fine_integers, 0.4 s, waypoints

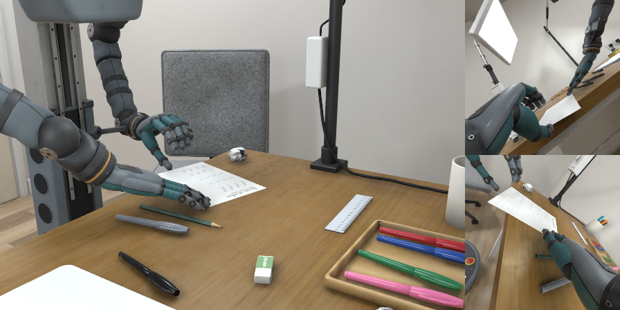R 319 -154 716, 6 12 -99, 48 87 13, 30, tips 55 104 74, 27 145 96, 4 153 102, -17 144 97, -40 123 85. L 202 47 771, 78 -24 -58, -55 17 -82, 46, tips 15 -16 124, 21 -77 125, 4 -78 125, -12 -78 122, -27 -81 109. Camera 868 -703 1085, -54 79 -30, 83 56 -2
31945,-15382,71625,7771,30084,2017,3013,5533,10382,7406,2719,14450,9603,450,15338,10180,-1727,14445,9741,-4041,12258,8487,20209,4654,77084,-14193,19224,-9953,4629,1524,-1633,12442,2098,-7746,12515,407,-7777,12508,-1242,-7826,12163,-2730,-8063,10946

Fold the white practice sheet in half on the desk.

31962,-15539,71482,7760,30126,1875,2806,5602,10430,7420,2726,14551,9441,550,15009,10591,-1722,14446,9738,-4049,12258,8484,21123,4342,75267,-13913,18835,-10395,4637,1526,-1632,12438,2092,-7725,12535,408,-7793,12512,-1244,-7811,12161,-2721,-8086,10949
